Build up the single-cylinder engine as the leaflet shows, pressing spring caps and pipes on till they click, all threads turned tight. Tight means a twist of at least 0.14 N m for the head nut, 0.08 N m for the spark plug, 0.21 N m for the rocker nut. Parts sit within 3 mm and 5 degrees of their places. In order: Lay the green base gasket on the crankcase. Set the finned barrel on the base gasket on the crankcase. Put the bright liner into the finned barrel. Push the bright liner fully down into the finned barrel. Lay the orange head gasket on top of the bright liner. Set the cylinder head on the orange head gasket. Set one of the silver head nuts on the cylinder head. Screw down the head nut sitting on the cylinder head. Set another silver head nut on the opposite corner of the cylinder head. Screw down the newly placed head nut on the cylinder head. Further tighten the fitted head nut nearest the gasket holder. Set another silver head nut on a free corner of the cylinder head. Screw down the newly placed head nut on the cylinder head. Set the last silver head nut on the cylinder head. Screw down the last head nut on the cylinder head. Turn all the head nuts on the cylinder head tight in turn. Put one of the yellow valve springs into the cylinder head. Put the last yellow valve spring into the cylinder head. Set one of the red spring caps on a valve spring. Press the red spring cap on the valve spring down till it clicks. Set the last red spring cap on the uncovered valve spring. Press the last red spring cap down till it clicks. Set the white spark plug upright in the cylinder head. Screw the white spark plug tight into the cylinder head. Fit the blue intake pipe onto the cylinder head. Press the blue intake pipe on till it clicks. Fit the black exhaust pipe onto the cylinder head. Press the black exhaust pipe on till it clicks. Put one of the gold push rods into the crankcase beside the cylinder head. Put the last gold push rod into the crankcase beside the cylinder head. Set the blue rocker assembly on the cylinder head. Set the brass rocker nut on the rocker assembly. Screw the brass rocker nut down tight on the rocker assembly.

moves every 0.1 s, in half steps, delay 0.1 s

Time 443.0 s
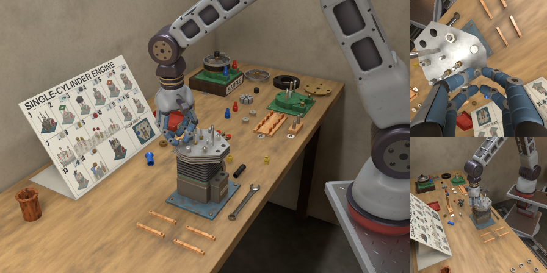C531 R484645487506600504414507449011t518485648i518513647m482509644r482492645e556531460

R492502487496394502500t500499500i500502500m500502501r500498500
R491500484495384504500t500497500i500504500m500504501r500496500
R494500484493378503500t500495499i500506500m500506500r500493500
R497500483492376502500t500496499i500506500m500507501r500493501
R501502481496376499500t500498499i500503500m500506501r500494501
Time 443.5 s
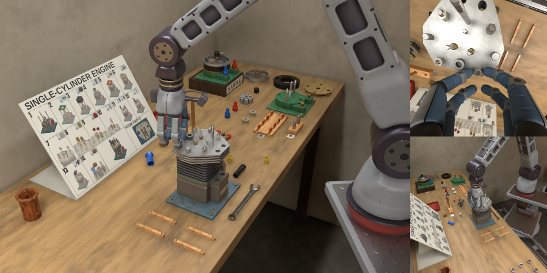C531 R482645483500600500510500400023t518481647i518519647m482515646r482485645e557530459

R505500482498376499500r500496501
R510500482500376500500t500501500i500499500r500497501
R511500488500384500500
R507500493500426500500
R502500497500470500500m500501500
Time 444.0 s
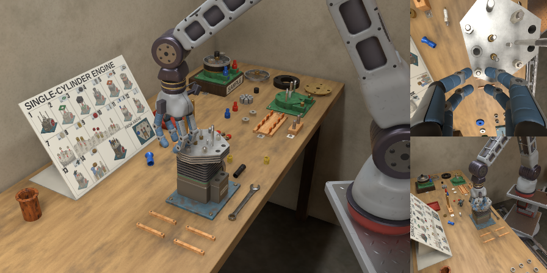C531 R484646479501600500583500445021t518481647i518519647m482518646r482482646e558529457

hold
R500500500
R499500502500502500500t500502500i500498500m500499500r500501500
R501500503500504500500t500505500i500495500m500496500r500505500
R499500502500506500500i500495500
R499500502500510500500t500505500i500495500m500496500
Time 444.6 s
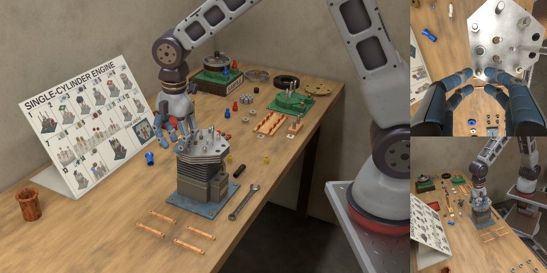C531 R484646479500600500582500443014t518485647i518515647m482516646r482485646e558529458

R497500501500520500500t500501500i500498500m500499500r500501500
R497500505500548500500t500505498i500492497m500493498r500507497
R492500509500578500500t500510495i500483492m500485493r500515493
R493500514500604500500t500517492i500476488m500477489r500523489
R493500517500616500500m500483491r500518491
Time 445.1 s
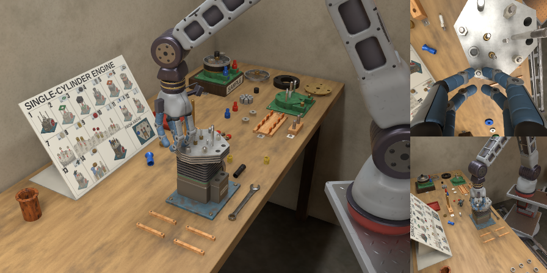C531 R482646481500600500543500410008t518488646i518512646m482506643r482495643e557530458

R496498519502622501500i500477489m500485493
R500498517506622499500
R504498515508622498500
R507500515508620496500
R510498514505620496500
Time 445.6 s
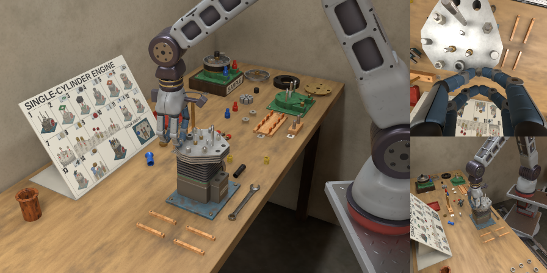C531 R483646486503600504440505420007t518488646i518512646m482506643r482495643e556531459

R511498512502616497500
R509498508500578500500
R503498502500534500500i500479490m500486493r500514494
hold
Rt500515493i500480491m500487494r500513494
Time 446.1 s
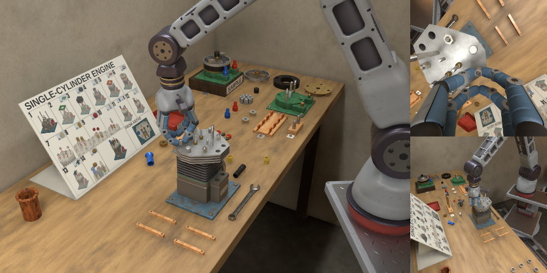C531 R485646487507600502406507465007t518488646i518511646m482506643r482495643e556531460

R500498500500498500500t500512495i500484493m500490495r500510495
R498500499500492500500t500505498i500494498m500496498r500504498
R497500498501484498500t500499500i500500499m500500499r500499500
R493500495501454498500i500501500m500501500
R491500492501420498500r500499500
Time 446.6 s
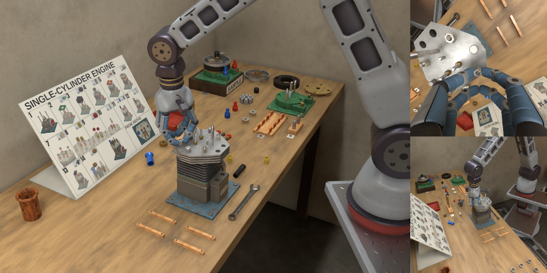C531 R484646487507600504413508451011t518486647i518513646m482508643r482494644e555531460

R491500489497398501500t500500499i500501500
R492500487493388503500t500498500i500502500m500502500r500498500
R493500485491384503500t500496500i500504500m500503500r500497500
R497500483491382503500t500496500m500503500r500497500
R500500483493380503500t500498500m500504501r500495501
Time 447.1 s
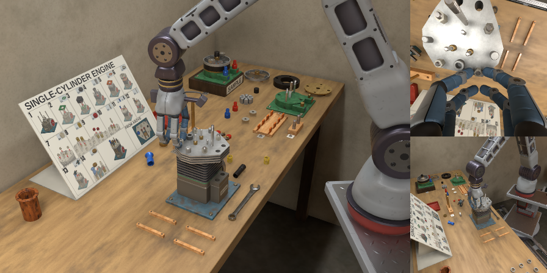C531 R482646483501600502493502400018t518482647i518516646m482510644r482491644e557530459

R504500483497378501500m500505502r500494502
R507500483500378500500i500501500m500506502r500493502
R510500485500378500500m500505502r500494502
R510500490500412500500m500504501
R505500496501458498500
